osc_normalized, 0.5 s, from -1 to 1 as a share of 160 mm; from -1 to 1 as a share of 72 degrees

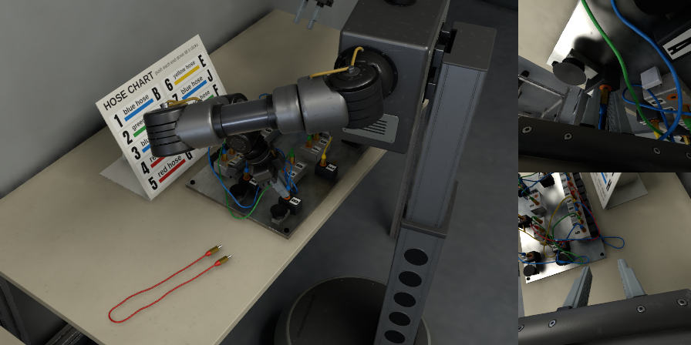R 383 -440 245, 20 54 -82, 94 -35 0, 40. L 246 117 71, -49 -14 -86, 27 -96 0, 13. Base. Camera -115 1291 1232, 26 -70 -67, -93 -36 1

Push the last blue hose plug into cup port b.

[0.000, 0.000, 0.000, 0.000, 0.000, 0.000, 0.27, 0.001, 0.000, -0.064, 0.000, 0.000, 0.000, 1.00, 0.000, 0.000, 0.000]
